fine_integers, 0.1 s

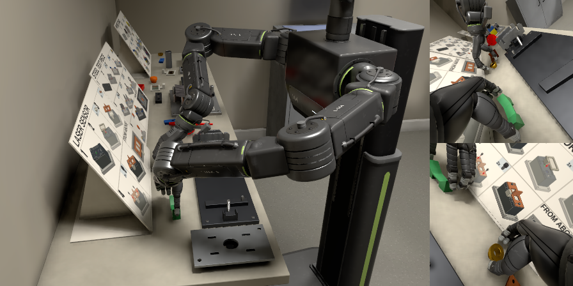R 501 -110 27, 0 0 -100, 100 9 0, 44, tips 13 13 105, 17 68 105, 3 70 105, -10 69 102, -23 70 92. L 535 93 36, 0 0 -100, 8 100 0, 77, tips 12 5 105, 17 -84 106, 3 -85 105, -11 -86 103, -23 -84 88. Base. Camera 689 922 644, -27 -84 -47, -95 30 0
50065,-11037,2702,-21220,-23145,5,4378,1276,1263,10467,1740,6840,10550,344,6963,10541,-1016,6906,10202,-2290,7035,9181,53535,9329,3569,-1191,-31378,23,7737,1236,535,10478,1739,-8406,10587,314,-8518,10541,-1080,-8584,10256,-2334,-8448,8763,0,0,0

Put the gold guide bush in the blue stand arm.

50109,-11083,2125,-21218,-23164,4,3347,1376,2463,10267,1740,6140,10450,344,6563,10441,-1018,6911,10200,-2301,6998,9178,53520,9383,2691,-1187,-31394,15,6913,1236,435,10479,1739,-8306,10587,313,-8285,10542,-1081,-8355,10257,-2330,-8295,8839,1,4,0
